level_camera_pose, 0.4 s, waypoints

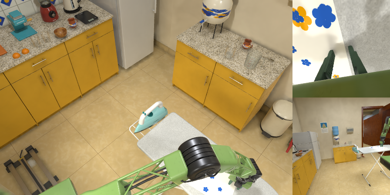R 501 1349 457, -3 100 2, 84 4 -55, 40. Base. Camera 2231, 0 77 64, 100 0 0
R625837364497600502584504445040 B500500500

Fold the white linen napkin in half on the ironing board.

R625838364
